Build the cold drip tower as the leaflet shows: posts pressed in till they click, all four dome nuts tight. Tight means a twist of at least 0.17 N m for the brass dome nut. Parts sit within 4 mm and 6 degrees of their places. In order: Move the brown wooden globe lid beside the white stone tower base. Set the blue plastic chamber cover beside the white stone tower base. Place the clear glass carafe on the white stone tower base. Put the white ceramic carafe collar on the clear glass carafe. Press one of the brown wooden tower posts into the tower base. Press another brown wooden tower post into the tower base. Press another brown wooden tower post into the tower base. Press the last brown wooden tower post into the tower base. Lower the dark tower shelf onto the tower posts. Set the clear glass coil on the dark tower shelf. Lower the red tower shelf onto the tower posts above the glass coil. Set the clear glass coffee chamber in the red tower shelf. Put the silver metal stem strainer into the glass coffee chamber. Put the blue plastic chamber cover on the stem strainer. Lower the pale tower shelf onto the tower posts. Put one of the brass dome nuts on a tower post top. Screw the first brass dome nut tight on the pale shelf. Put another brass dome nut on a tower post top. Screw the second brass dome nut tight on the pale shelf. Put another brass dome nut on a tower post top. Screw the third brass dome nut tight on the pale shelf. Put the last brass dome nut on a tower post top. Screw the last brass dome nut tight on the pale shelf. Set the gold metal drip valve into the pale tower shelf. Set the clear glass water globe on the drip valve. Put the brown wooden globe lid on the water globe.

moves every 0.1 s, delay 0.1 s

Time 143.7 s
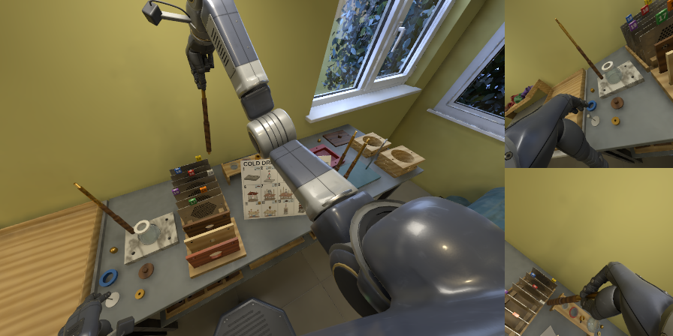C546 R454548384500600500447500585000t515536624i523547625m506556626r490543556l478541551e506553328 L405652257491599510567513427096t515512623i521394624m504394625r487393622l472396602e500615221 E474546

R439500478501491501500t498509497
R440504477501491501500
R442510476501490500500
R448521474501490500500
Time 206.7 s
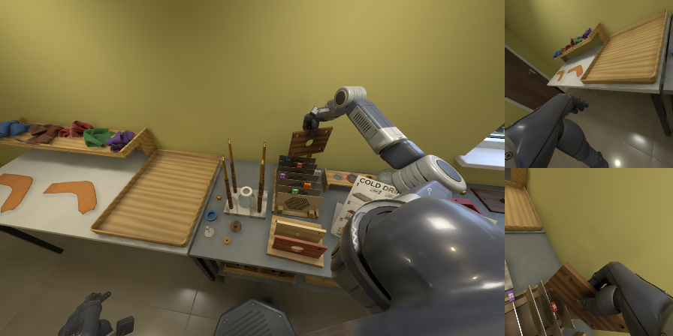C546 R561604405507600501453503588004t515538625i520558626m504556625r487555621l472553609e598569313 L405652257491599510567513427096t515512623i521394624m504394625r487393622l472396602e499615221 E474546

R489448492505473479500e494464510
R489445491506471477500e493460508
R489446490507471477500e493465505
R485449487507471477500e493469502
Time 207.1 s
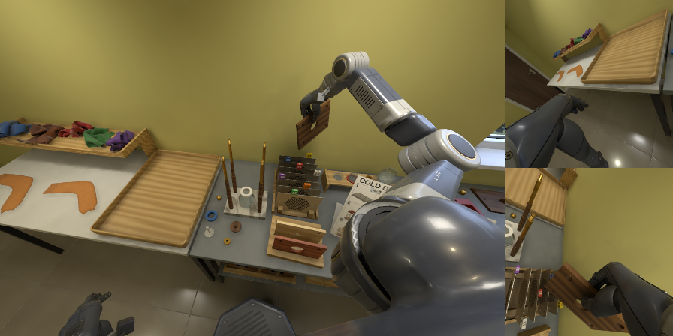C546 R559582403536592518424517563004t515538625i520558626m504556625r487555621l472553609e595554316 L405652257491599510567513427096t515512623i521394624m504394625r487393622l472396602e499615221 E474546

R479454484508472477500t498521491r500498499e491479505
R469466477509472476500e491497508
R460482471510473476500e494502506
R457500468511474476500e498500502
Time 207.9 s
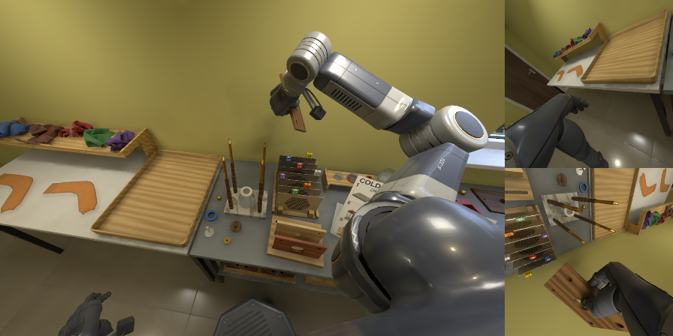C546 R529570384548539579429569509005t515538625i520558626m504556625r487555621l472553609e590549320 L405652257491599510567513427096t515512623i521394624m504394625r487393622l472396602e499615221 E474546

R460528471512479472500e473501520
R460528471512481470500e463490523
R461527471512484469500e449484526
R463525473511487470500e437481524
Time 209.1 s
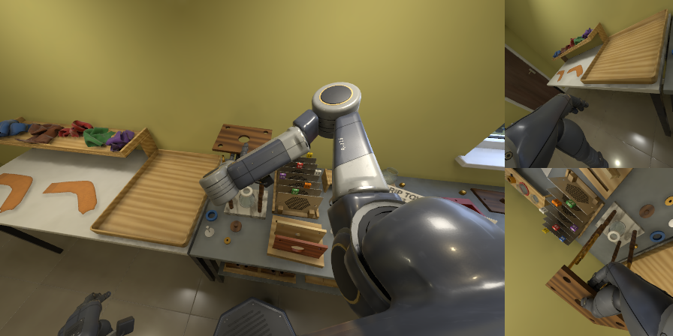C546 R495591361513483598508598516005t514537625i520557625m504556625r487555621l472553609e546544337 L405652257491599510567513427096t515512623i521394624m504394625r487393622l472396602e500615221 E474546

L500500499
R500500499
hold
R501500499
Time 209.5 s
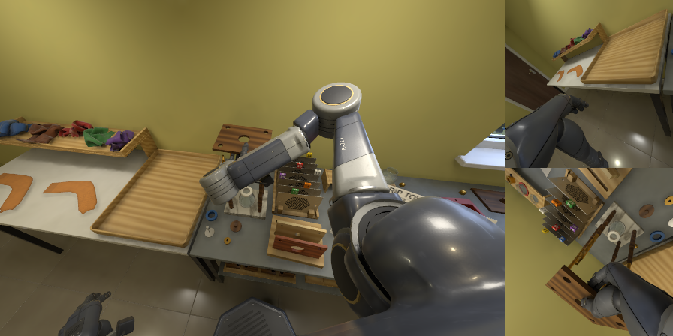C546 R495591362513483598508598516005t514537625i520557625m504556625r487555621l472553609e546545337 L405652257491599510567513427096t515512623i521394624m504394625r487393622l472396602e500615221 E474546

hold
R500499499
hold
hold
Ri501487495r500499500
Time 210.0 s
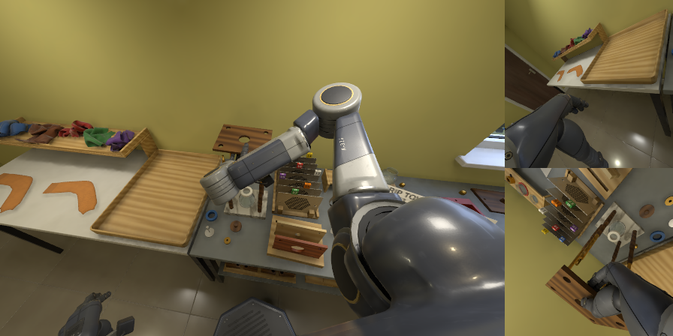C546 R495591362513483598508598516005t514537625i520557625m504556625r487555621l472553609e546545337 L405652257491599510567513427096t515512623i521394624m504394625r487393622l472396602e500615221 E474546

hold
hold
Rt500522491i499489495
R500500499500499500500
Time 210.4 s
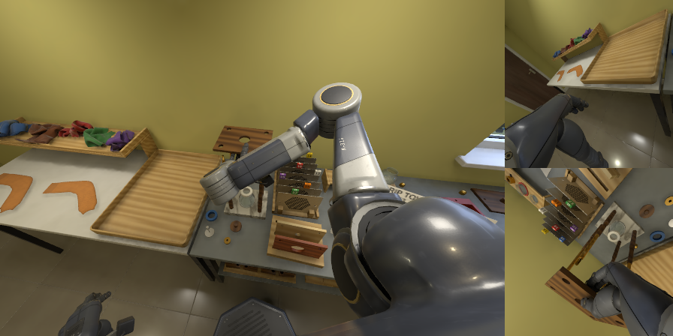C546 R495591362513483598508598516005t514537625i522556625m504556625r487555622l472553609e546545337 L405652257491599510567513427096t515512623i521394624m504394625r487393622l472396602e500615221 E474546

R501503498497499499500
R502508498495498499500
R502513498495498499500
R502515499
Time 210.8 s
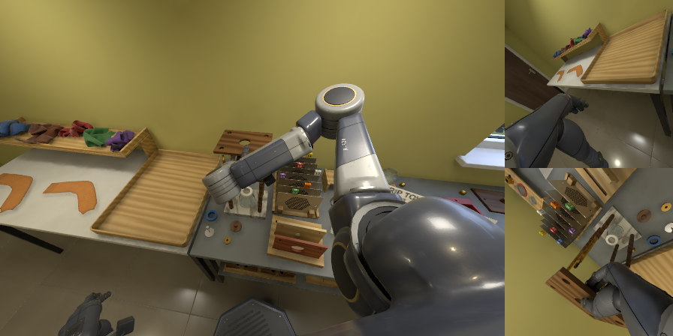C546 R496595362510489599509599510005t514537625i522556625m504556625r487555622l472553609e548546337 L405652257491599510567513427096t515512623i521394624m504394625r487393622l472396602e500615221 E474546

R501514499
R500514499500500500500
R500517499
R500520498
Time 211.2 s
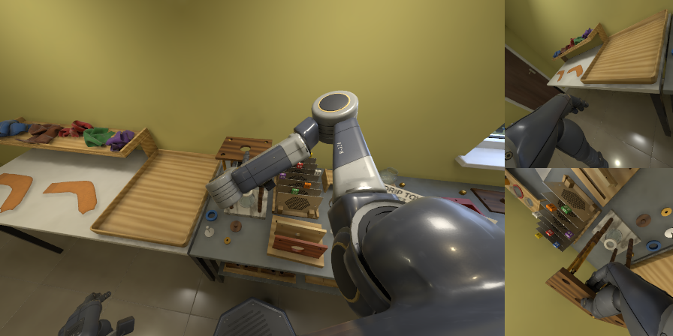C546 R496603362510490599509599509005t514537625i522557625m504556625r487555622l472553609e547550338 L405652257491599510567513427096t515512623i521394624m504394625r487393622l472396602e500615221 E474546

R500521498e494509502
R500521499
R500521499t501522492m501493497r501497499
R500521499
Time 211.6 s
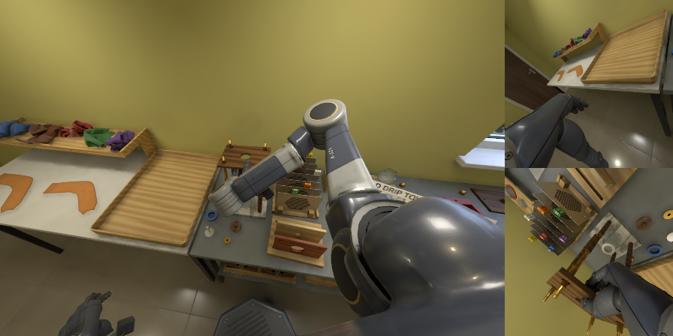C546 R496613362510489599509599510005t514537625i522557625m504556625r487555622l472553609e544556338 L405652257491599510567513427096t515512623i521394624m504394625r487393622l472396602e500615221 E474546

R500521498
R500521498
R500521499
R500519499
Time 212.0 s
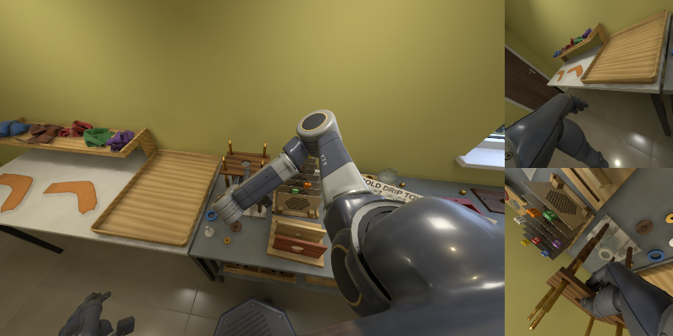C546 R496623362510489599509599510005t514537625i522557625m505556625r488555622l472553609e542562338 L405652257491599510567513427096t515512623i521394624m504394625r487393622l472396602e500615221 E474546

R500515499
R500511498
R500508498
R500505499
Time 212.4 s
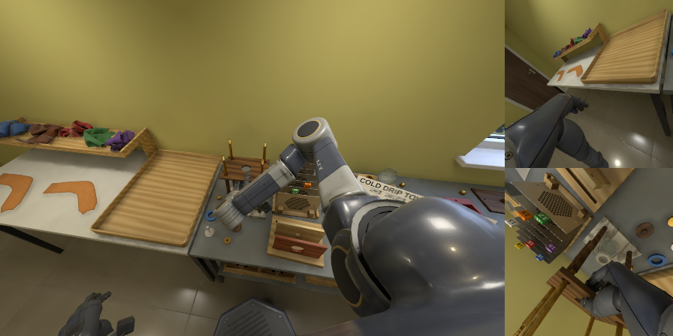C546 R496628362510490599509599510005t514537625i522557625m505556625r488555622l472553609e541566338 L405652257491599510567513427096t515512623i521394624m504394625r487393622l472396602e500615221 E474546

Rt502523491m500494497
hold
hold
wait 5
R500501499503499500500
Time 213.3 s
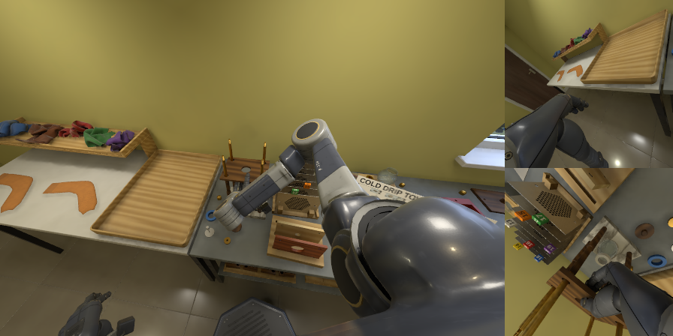C546 R496629362510490599509599509005t515537625i522557625m505556625r488555622l472553609e541567338 L405652257491599510567513427096t515512623i521394624m504394625r487393622l472396602e500615221 E474546

R500503499506498501500
R500505499505499501500
R500506499
R500504498
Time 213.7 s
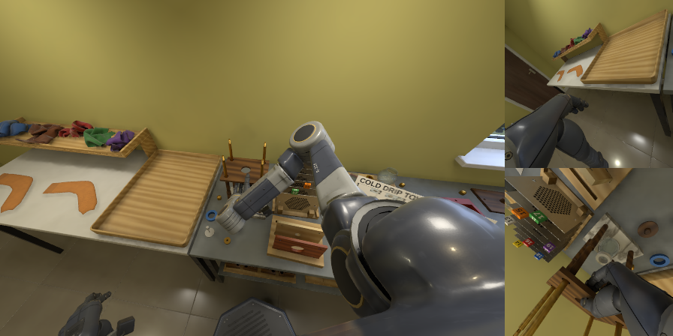C546 R496631362509484598508598515005t515537625i522557625m505556625r488555622l472553609e539569338 L405652257491599510567513427096t515512623i521394624m504394625r487393622l472396602e500615221 E474546

R500502498
hold
Rt503523491i499490496r500497498
hold
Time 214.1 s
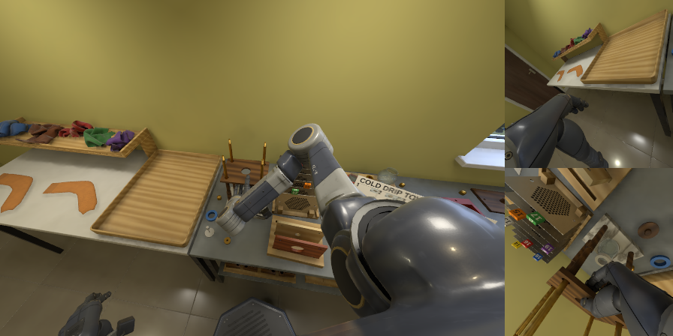C546 R496632362509484598508599515005t515537625i522557625m505556625r488555622l472553609e539570338 L405652257491599510567513427096t515512623i521394624m504394625r487393622l472396602e500615221 E474546

hold
R500508499
R500517499
R500521499
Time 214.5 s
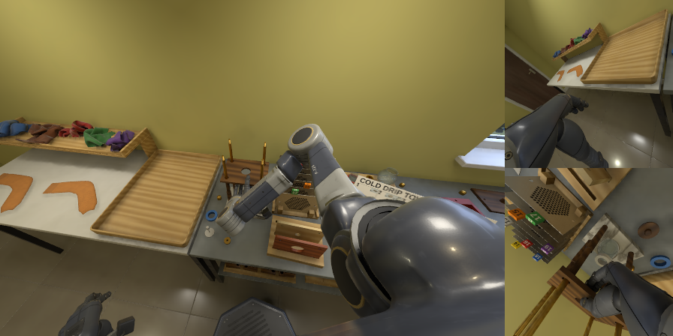C546 R496635362509484598508599515005t515537625i522557625m505556625r487555621l472553609e538572337 L405652257491599510567513427096t515512623i521394624m504394625r487393622l472396602e500615221 E474546

R500521499
R500521499e493512497
R500520499e493511497
R500518498e495513496
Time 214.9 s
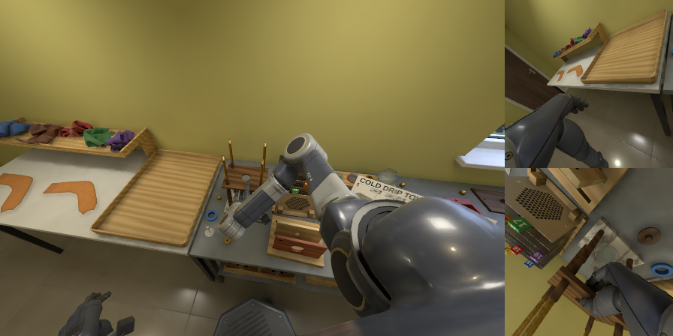C546 R496644362509484598508598515005t515537625i522557625m505556625r487554621l472553609e535578336 L405652257491599510567513427096t515512623i521394624m504394625r487393622l472396602e500615221 E474546

R500517498e502515496
R500513499e505515496
R501509499e506514496
R501506499
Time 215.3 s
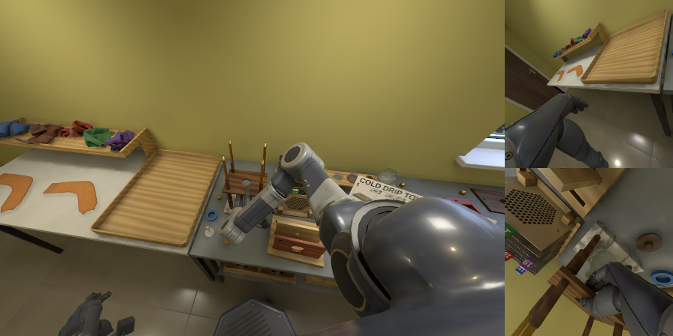C546 R496652362509484598508599515005t515537625i522557625m505556625r487554621l472553609e537585334 L405652257491599510567513427096t515512623i521394624m504394625r487393622l472396602e500615221 E474546

R500504499
R500502499
hold
hold
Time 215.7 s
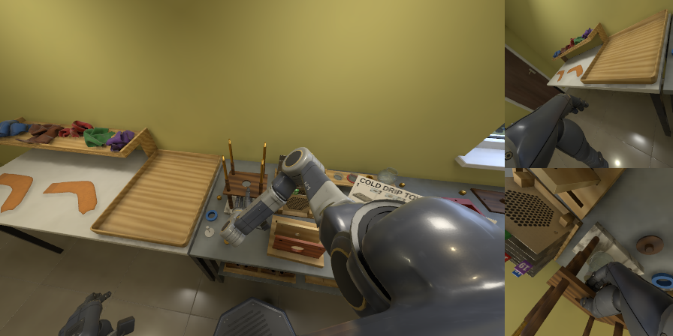C546 R496653362509484598508598515005t515537625i522557625m505556625r487555621l472553609e537586334 L405652257491599510567513427096t515512623i521394624m504394625r487393622l472396602e500615221 E474546

Rt501512496i499495498m500497499r500499500
Rt501500500i500499500m500499500r500499500
Rt500499500i500502500m500502500r500502500l500502500
Rt500498500i500503500m500503500r500503500l500503500
Rt500497500i500504500m500504500r500504500l500505500
Rt500491499i500508500m500508500r500509500l499511500
Rm500507500r500510500l500510500
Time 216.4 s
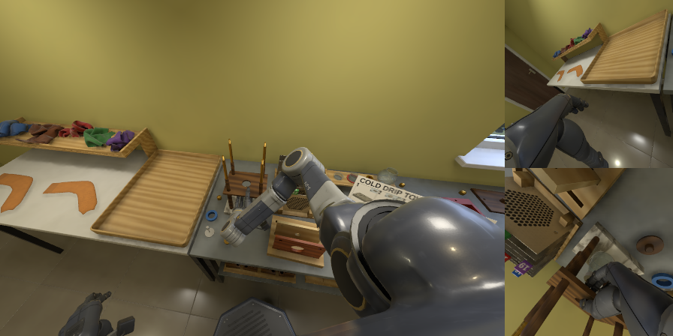C546 R496653362509484598508598515013t515533625i522561625m505560625r487558621l472557609e537586334 L405652257491599510567513427096t515512623i521394624m504394625r487393622l472396602e500615221 E474546

Ri499504500m500506500l500508500
Rt500498500l500506500
hold
Rt500501500i500501500l500503500
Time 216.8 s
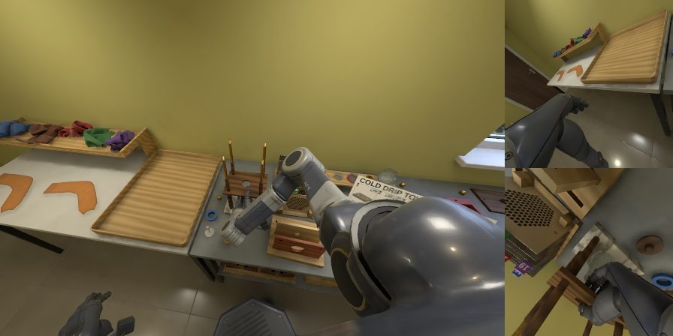C546 R496653362509484598508598515027t515525625i521567625m505567625r487568621l472568609e537586334 L405652257491599510567513427096t515512623i521394624m504394625r487393622l472396602e500615221 E474546

hold
R499499497499500500500
R499499493496500500500
R499498489493500501500
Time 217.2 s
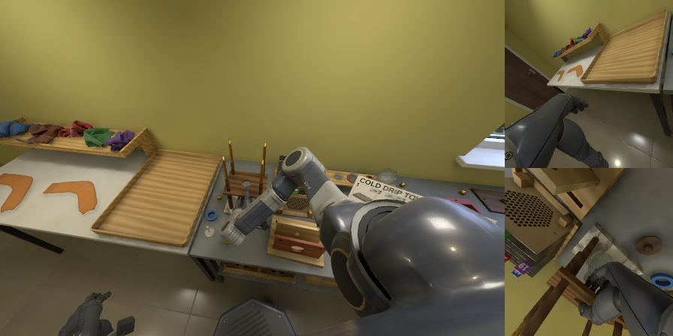C546 R496654361509487599508599513026t515526624i521567625m505567625r487568621l472570609e537586334 L405652257491599510567513427096t515512623i521394624m504394625r487393622l472396602e500615221 E474546

R499498486491500502500
R498498484492500501500
R498499482495500500500
R497499481
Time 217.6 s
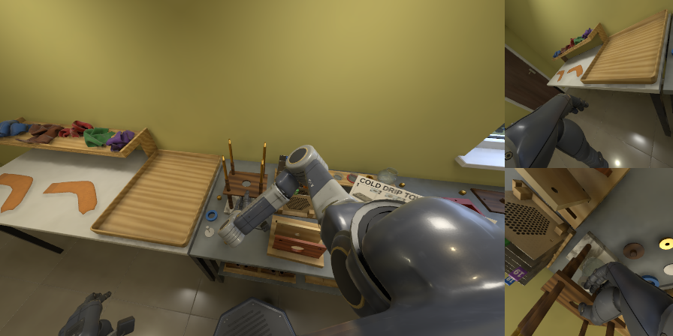C546 R495653354509498600507600501026t515526624i521568625m505567625r487568621l472570609e539585334 L405652257491599510567513427096t515512623i521394624m504394625r487393622l472396602e500615221 E474546

R497499481
R500492482500500500500
R504480485
R512469486501505507500
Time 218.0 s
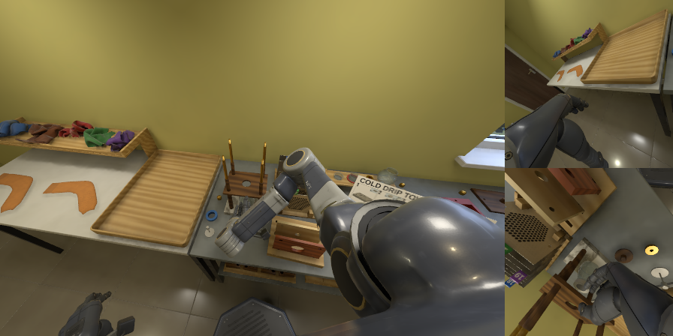C546 R495649347509499600507600500026t515526624i521568625m505567625r487568621l472570609e538585334 L405652257491599510567513427096t515512623i521394624m504394625r487393622l472396602e500615221 E474546

R522462484501515518500
R531460484502522525500
R539461489503524527500
R545467497504525527500
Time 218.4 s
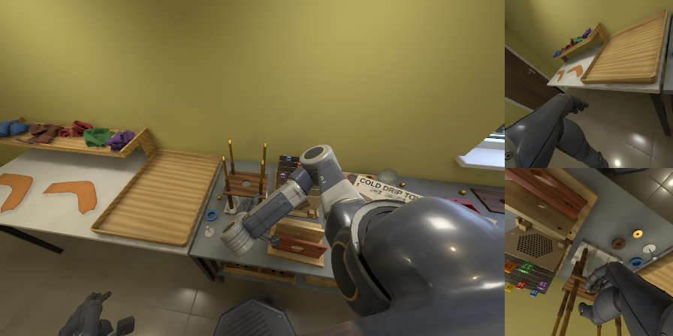C546 R509633341535505593474596505026t515526624i521568625m505567625r487568621l472570609e554584334 L405652257491599510567513427096t515512623i521394624m504394625r487393622l472396602e500615221 E474546

R550476506505527527500e564492485
R553484514505527527500
R553490520505527526500
R552494523506527525500
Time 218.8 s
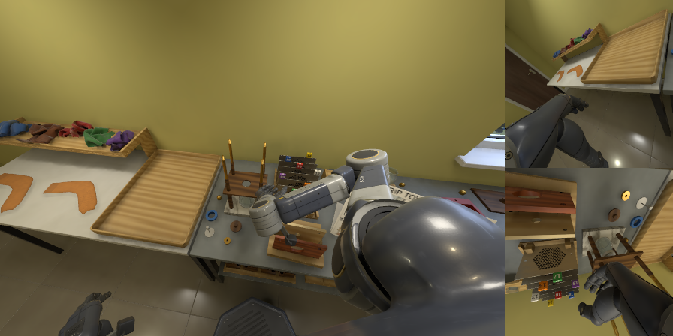C546 R532626346565521573443578528026t515526624i521568625m505567625r487568621l472570609e585580322 L405652257491599510567513427096t515512623i521394624m504394625r487393622l472396602e500615221 E474546

R552495525506526524500
R552496526506526524500
R553497526507527524500
R553497526507527523500e525505451
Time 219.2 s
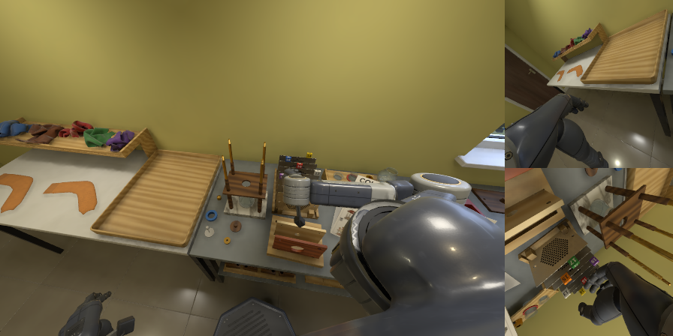C546 R556625357578543545437550560026t515526624i521568625m505567625r487568621l472570609e606580298 L405652257491599510567513427096t515512623i521394624m504394625r487393622l472396602e499615221 E474546

R553496526507528522500e516507460
R554496526508528522500e509511466
R554497525508528521500
R554498525508529521500
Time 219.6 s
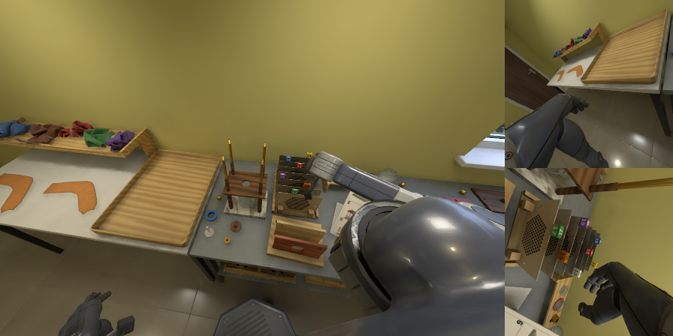C546 R581625368573566517458524588026t515526624i521568625m505567625r487568621l472570609e611584283 L405652257491599510567513427096t515512623i521394624m504394625r487393622l472396602e499615221 E474546

R554499526508529521500
R553502528508529520500e495511502
R551508530509530520500e492509513
R545517533509530519500e489510520
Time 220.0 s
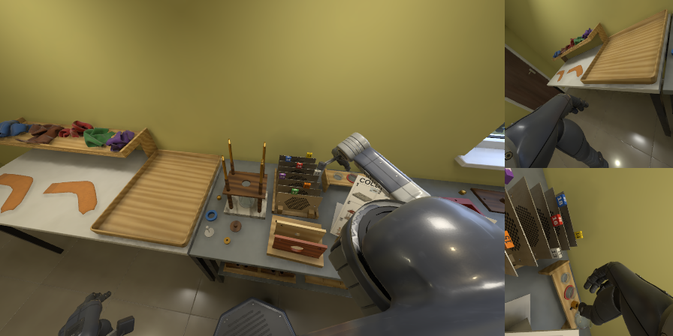C546 R604628380551586497498504600026t515526624i521568625m505567625r487568621l472570609e608590284 L405652257491599510567513427096t515512623i521394624m504394625r487393622l472396602e499615221 E474546

R536525535508530518500
R526533536508530518500
R517540536509530518500
R510541531508526515500
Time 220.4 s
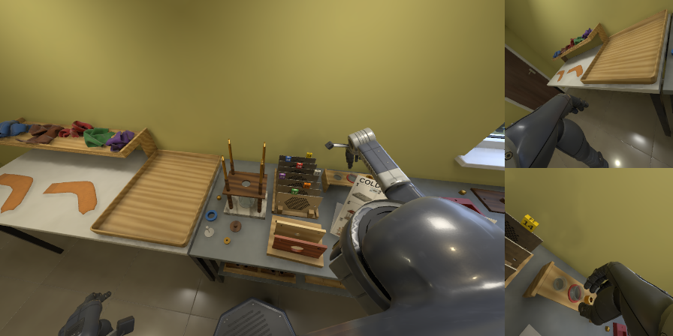C546 R616642396520598491544499590026t515527624i521568625m505567625r487568621l472570609e599594298 L405652257491599510567513427096t515512623i521394624m504394625r487393622l472396602e499615221 E474546

R505539523506518510500
R502533515504510505500
R500527507502504501500e488502513
R498517502
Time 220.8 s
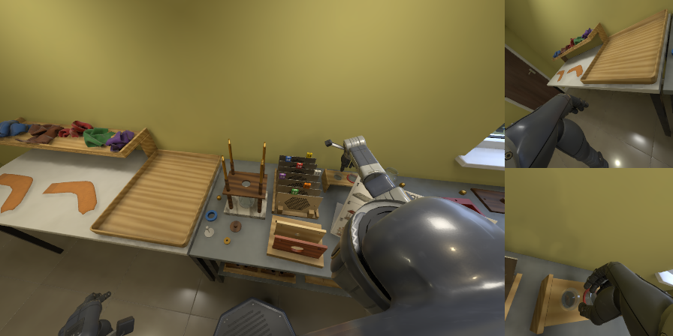C546 R618658403507600494560501580026t515527624i521568625m505567625r487568621l472570609e591596307 L405652257491599510567513427096t515512623i521394624m504394625r487393622l472396602e499615220 E474546

R498506500
hold
hold
R498499499500500500500
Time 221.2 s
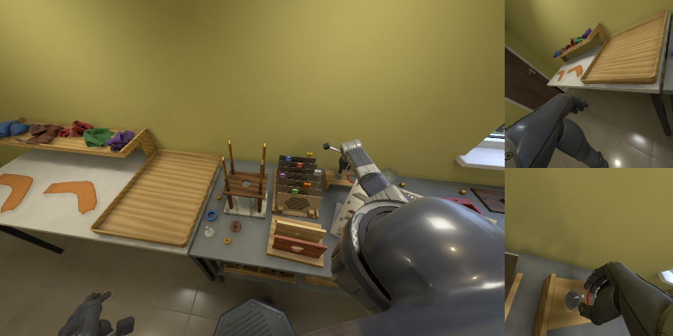C546 R618660404508600494560500580026t515527624i521568625m505567625r487568621l472570609e591597307 L405652257491599510567513427096t515512623i521394624m504394625r487393622l472396602e499615221 E474546

hold
Rt500499500i500502501
R500498498t499491502i500511503m500506502r501495498l500499500
Rt499477502i501524502m500519503r502480485l503486495
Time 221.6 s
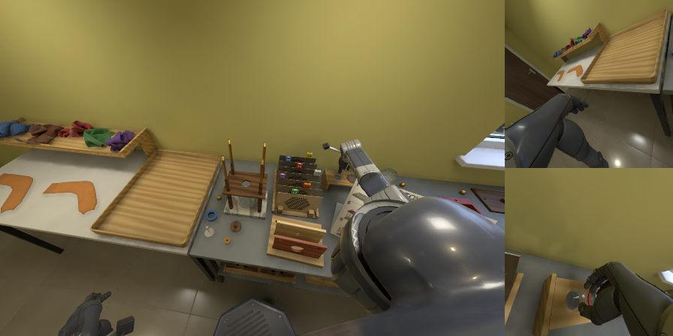C546 R617660404508600494560500580031t515524625i521572626m505569625r487566621l472570609e591597307 L405652257491599510567513427096t515512623i521394624m504394625r487393622l472396602e499615221 E474546

Rt500468499i502528499m501530501r502474467l507471479
Rt501471497i502525497m502530499r502480458l506472462
Ri502515497m502520498r501492465l503486462
Ri501507498r500499480l500499475
